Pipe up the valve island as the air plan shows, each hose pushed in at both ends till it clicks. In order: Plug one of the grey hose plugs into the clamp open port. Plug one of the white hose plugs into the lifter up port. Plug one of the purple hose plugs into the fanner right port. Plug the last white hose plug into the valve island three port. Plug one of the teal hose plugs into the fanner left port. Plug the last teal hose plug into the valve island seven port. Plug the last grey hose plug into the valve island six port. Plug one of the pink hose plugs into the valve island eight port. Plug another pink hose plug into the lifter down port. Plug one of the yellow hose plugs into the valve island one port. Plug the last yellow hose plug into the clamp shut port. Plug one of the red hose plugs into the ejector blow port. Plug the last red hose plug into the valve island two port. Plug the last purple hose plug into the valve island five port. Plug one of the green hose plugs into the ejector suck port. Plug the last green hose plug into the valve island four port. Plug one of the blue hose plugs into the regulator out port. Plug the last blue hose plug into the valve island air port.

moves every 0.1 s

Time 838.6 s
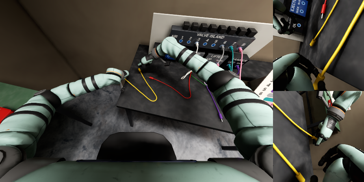C559 R512611369483592536405494471014t514521591i514558591m505537562e583570302 L478626353470590533434506425003t515472590i515451591m505462553e409585289 E500552

R494499510503493501500
R497498504502496501500
hold
hold
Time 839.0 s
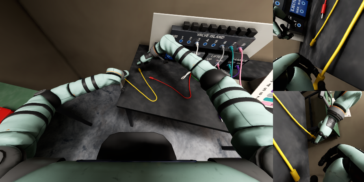C559 R510611372479591536407492464014t514521591i514558591m505537562e578570304 L478626353470590533434506425003t515472590i515451591m505462553e409585289 E500552

hold
R500499499
R499500499
R498503501
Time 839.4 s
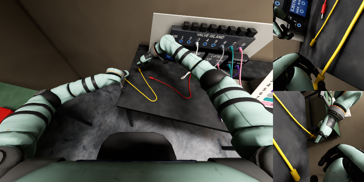C559 R510611372479591536407493464014t514521591i514558591m505537562e577570304 L478626353470590533434506425003t515472590i515451591m505462553e409585289 E500552

R496508502501500500500
R494513504
R494517505502500501500
R495519503
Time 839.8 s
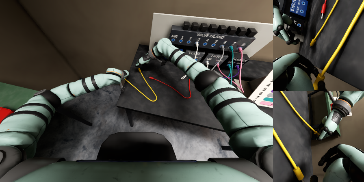C559 R507618374478590538407492464014t514521591i514558591m505537562e572573304 L478626353470590533434506425003t515472590i515451591m505462553e409585289 E500552

R497519502502499500500
R499517501
R500515499
R500512498
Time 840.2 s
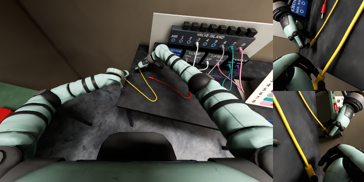C559 R507626376477589539408493463014t514521591i514558591m505537562e567576303 L478626353470590533434506425003t515472590i515451591m505462553e409585289 E500552

R500508498
R501503498
hold
hold
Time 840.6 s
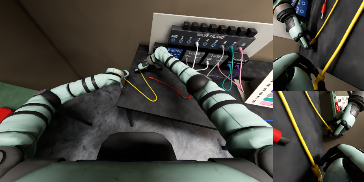C559 R507629375477589539407493463014t514521591i514558591m505537562e566577303 L478626353470590533434506425003t515472590i515451591m505462553e409585289 E500552

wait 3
R500497498
hold
hold
R500498498
hold
hold
R500499498 Lt501494498
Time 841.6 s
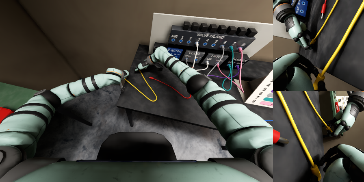C559 R506629375478589539407493463014t514521591i514558591m505537562e566577303 L478626353470590533434506425003t515472590i515451591m505462553e409585289 E500552

hold
R501500498
hold
R500499498
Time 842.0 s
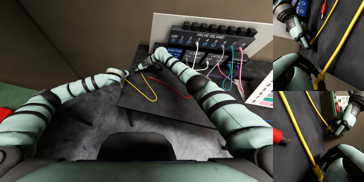C559 R507629375477589539407493463014t514521591i514558591m505537562e566577303 L478626353470590533434506425004t515473590i515451591m505462553e409585289 E500552

R500500498
hold
R500500498
hold
R500498498
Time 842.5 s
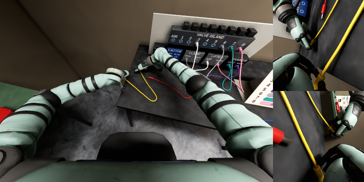C559 R506630375478589539407493463014t514521590i514558591m505537562e565577303 L478626353470590533434506425004t515473590i515451591m505462553e409585289 E500552

hold
R501498499
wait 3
Rt500502500i500498500
Rt501505500i501495500
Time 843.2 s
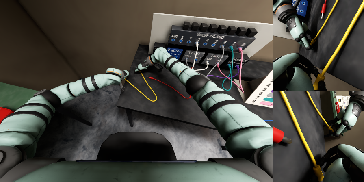C559 R506630375478589539407493463013t514522590i514557591m505537562e565577303 L478626353470590533434506425004t515473590i515451591m505462553e409585289 E500552

hold
Ri500495500
Ri500495500
Rt500501500i500495500
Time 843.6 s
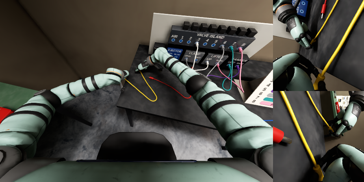C559 R507630375478589539407493463006t515526590i515552592m505537562e565577303 L478626353470590533434506425004t515473590i515451591m505462553e409585289 E500552

Rt500502500i501495500
Rt500500499i501498499
Rt500506497i501493496m500500498
Rt501513494i502488492m500500497
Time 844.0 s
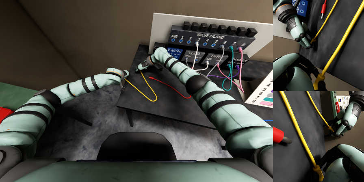C559 R507630375478589539407493463004t515526590i515549591m505537562e565577303 L478626353470590533434506425004t515473590i515451591m505462553e409585289 E500552

Rt502515492i503486491
Rt502515492i502485491m500500497
Rt502512495i501488493
Rt502507498i501492496m500500497
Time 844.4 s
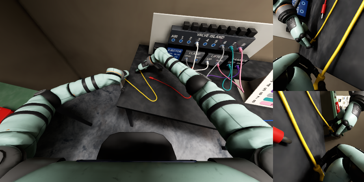C559 R506630375478589539407493463002t514528589i515548591m505537558e565577303 L478626353470590533434506425004t515473590i515451591m505462553e409585289 E500552

Rt501506498i501493497
Rm500500497
hold
hold
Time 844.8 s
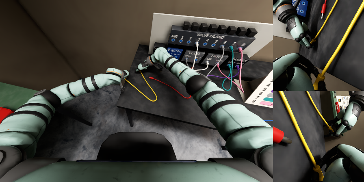C559 R506630375477589539407493463003t515527590i515549592m505537555e565577303 L478626353470590533434506425004t515473590i515451591m505462553e409585289 E500552

R500495498501501501500m500500498
R500491498503501502500 L500498500500501500500
R501486497505501503500 L500498500500502500500
R502483496508501504500 L500498500501503500500
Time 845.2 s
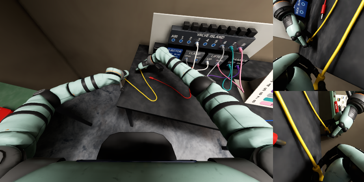C559 R507626375475586544407492464003t515527590i515549592m505537553e570578302 L478625353471590534433506426004t515473590i515451591m505462553e409585289 E500552

R502480495511502505500t501508497i502492496m500501499 L500498501501504501500
R501478494513503505500t501509496i502490494 L500498502501505501500
R501479493514503505500t501511495i502489493 L501498502501505501500
R501480492514502506500t502513494i502487492 L501498502501505500500
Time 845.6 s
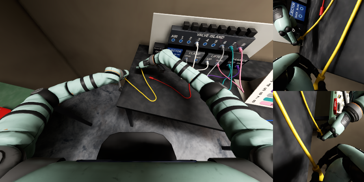C559 R507616374472573562406492466003t515527590i517548592m505538552e582582297 L478625355472589537427506431004t515473590i515451591m505462553e408583290 E500552

R500480491514502506500t502514493i503486491 L500498502501505500500
R500480491514503506500t503515492i502485490 L500498503501505501500
R500476491514503506500 L501498504500506501500
R501473491514504505500 L501498505500507501500
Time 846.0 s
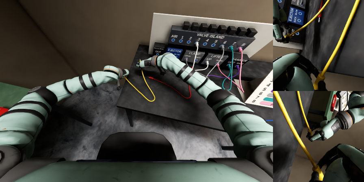C559 R507606371469556577405491469003t516527590i515548591m505538552e590586292 L478625357475588540422505438004t515473590i515451591m505462553e407582290 E500552

R501471490514504505500t502514493i503487492 L501496506501508501500
R500469489514504504500t501516492i503486491 L501495507501509501500
R500467489513505504500 L501495507500509502500
R500466489513505504500 L501494507500508502500
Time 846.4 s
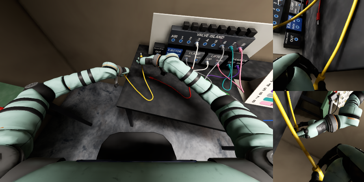C559 R507594367472539588404491473003t515528590i515548591m505538552e594589287 L479624360478587543415504448004t515473590i515451591m505462553e406578292 E500552

R500467490512504504500i503485490 L501493508500508501500
R501466491512504503500 L501493508500508501500
R500466491513504503500 L502492508500508501500
R500466491512504504500 L501491508500508501500
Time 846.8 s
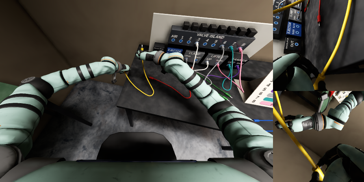C559 R508576363477518596403490478002t515528590i516548591m505538552e593594283 L480621365482587546408502460004t515473590i515451591m505462553e407573295 E500552

R499465493511504503500 L501490507500509502500
R499466494510504503500e486508501 L502489506500509502500
R499465495507504502500e486504504 L501485506499508501500
R499465495505503501500e488497509 L501481506498508501500
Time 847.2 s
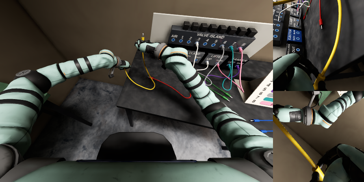C559 R508562362481506598402490482002t515528590i516548591m505538552e588597284 L480617368486587548404500471004t515473590i515452591m505462553e408566298 E500552

R498464495505503501500t502511494i502489493 L501477507498509502500
R499464495504503501500t502512494i502488493 L502474506498509502500
R499464495504503501500t502511495i502490494 L502470505498509502500
R499464495504503502500 L502467506498509502500
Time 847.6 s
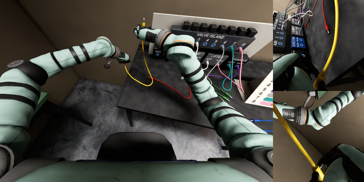C559 R507545360486499599402489486003t515528590i516548592m505538552e584593289 L481604372490588546401496487004t515473590i515452591m505462553e409558301 E500552

R499465496504502501500 L502465505498508502500
R499466497504502501500i501489493 L502465504498508501500
R499471497504503501500e489490511 L502468503498507501500
R499476498503502501500e490492508 L502473502498505501500
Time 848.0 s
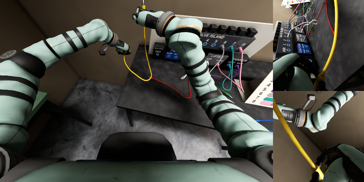C559 R507533359490494599401488489002t515528590i519548591m505538552e580587295 L482591374493589545400494497004t515473590i515452591m505462553e412551303 E500552

R499482498502501501500t502512494i499488492 L501479502499504501500
R499487498502501500500 L501485501500503501500
L500493499
R500497499 L500496499
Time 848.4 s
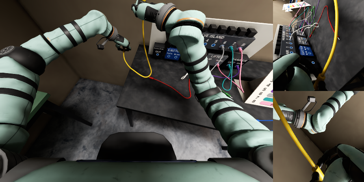C559 R507527359491492599401488490003t515528590i517548591m505538552e578585297 L482586375494590544400493502004t515473590i515452591m505462553e414548304 E500552

L500498499
Rt503508496i501492495
Rt503507497i500494497
hold
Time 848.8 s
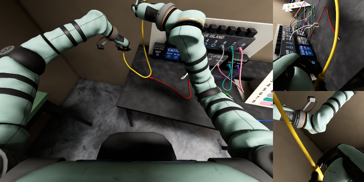C559 R507527359491492599401488490003t516527590i516548591m505538552e578585297 L482585375494590544400493502004t515473590i515452591m505462553e414548304 E500552

hold
R501499498
hold
Lt499494497
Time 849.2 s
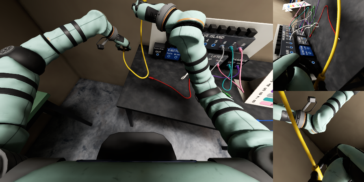C559 R507527359491492599401488490003t517527590i515548591m505538552e578585297 L482586375494590544400493502004t515473590i515452591m505462553e414548304 E500552

hold
hold
hold
hold
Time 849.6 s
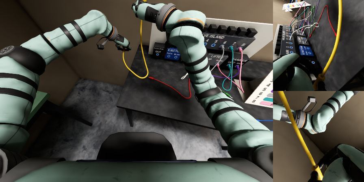C559 R507527359491492599401488490003t517527590i515548591m505538552e578585297 L482586375494590544400493502004t514473590i515452591m505462553e414548304 E500552

hold
hold
B501496498
B503486492
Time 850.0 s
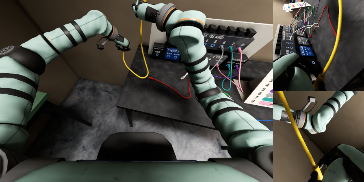C559 R507527359491492599401489490003t517527590i515548591m505538552e579585297 L482585375495589544400493502004t514473590i515452591m505462553e415548304 E500552

Rt499507497 B506474485
B509462479
B511452474
B512446470
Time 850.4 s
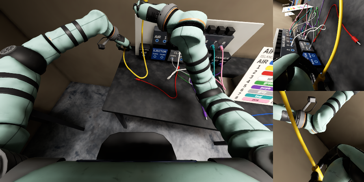C559 R508528359491492599401488490003t516527590i515548591m505538552e576585296 L483586375494590544400493502004t514473590i515452591m505462553e412548302 E500552

B513442468
B513442468
B512446469
B511452472
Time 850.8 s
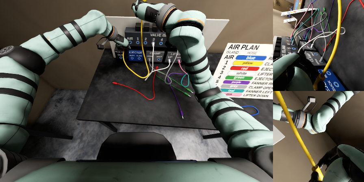C559 R507527359491492599401488490003t516527590i515548591m505538552e573585296 L482586374494590544400492502004t514473590i515452591m505462553e409548302 E500552

B509460478
Lt501493498 B506472484
B503485491
hold
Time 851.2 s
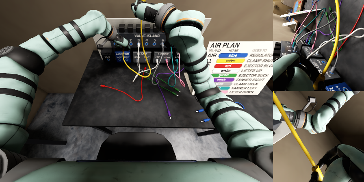C559 R506527359491492599401488490003t516527590i515548591m505538552e575585296 L481585374494589544400492502003t514473591i515452591m505462553e411548303 E500552

hold
hold
hold
hold
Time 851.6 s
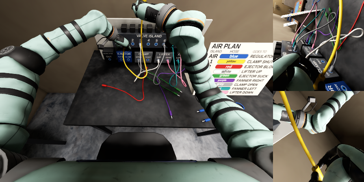C559 R507527359491492599401488490003t516527590i515548591m505538552e579585297 L482586375494590544400493502003t514473591i515452591m505462553e415548304 E500552

hold
hold
hold
hold
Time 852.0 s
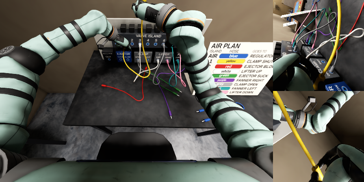C559 R507527359491492599401488490003t516527590i515548591m505538552e578585297 L482585375494589544400493502003t514473591i515452591m505462553e414548304 E500552

hold
hold
hold
hold
